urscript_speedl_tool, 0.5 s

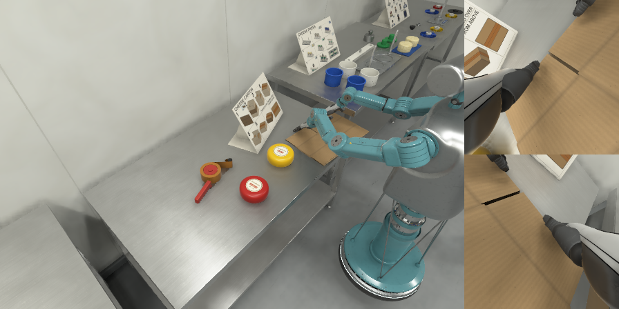R 565 1149 1435, 18 97 -16, -73 24 64, 29, tips 56 104 75, 27 143 98, 4 153 102. L 394 1150 1289, 13 97 -21, 50 -24 -83, 29, tips 55 -104 74, 27 -142 99, 5 -153 102. Base. Camera 1946, -3 70 72, 100 4 0

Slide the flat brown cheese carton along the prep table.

speedl(in_tool([0.000, 0.000, 0.000, 0.00, 0.00, 0.00]), a=5) # right
rq_move(179) # right
set_thumb([0.000, 0.000, 0.000]) # right
set_index([0.000, -0.001, -0.002]) # right
set_middle([0.000, 0.000, 0.000]) # right
speedl(in_tool([0.000, 0.000, 0.000, 0.00, 0.00, 0.00]), a=5) # left
rq_move(179) # left
set_thumb([0.000, 0.000, 0.000]) # left
set_index([0.001, 0.002, 0.004]) # left
set_middle([0.000, 0.000, 0.000]) # left
set_base([-0.031, 0.002, 0.000])
